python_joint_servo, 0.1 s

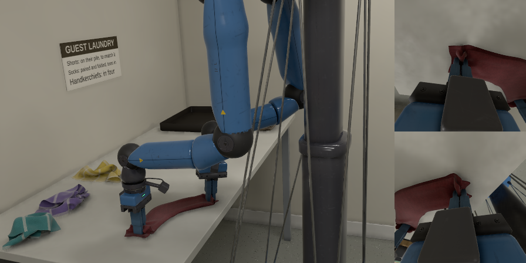R joints -42 -19 100 0 -75 91, 263 -48 15, 8 7 -99, -75 -65 -10, 7. L joints 0 -9 93 0 -83 5, 370 216 16, 1 0 -100, 9 -100 0, 8. Torso joints 833. Base. Camera -318 1105 601, 45 -85 -27, -89 -45 -8
right.servo_j([-0.740, -0.332, 1.752, 0.000, -1.316, 1.593])
right.gripper.move(0.007)
left.servo_j([0.000, -0.161, 1.616, -0.003, -1.450, 0.090])
left.gripper.move(0.008)
torso.move(0.833)
base.move(0.000, 0.000, 0.000)

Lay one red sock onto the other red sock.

right.servo_j([-0.739, -0.321, 1.739, 0.000, -1.314, 1.593])
left.servo_j([-0.001, -0.159, 1.605, -0.003, -1.444, 0.091])
left.gripper.move(0.005)
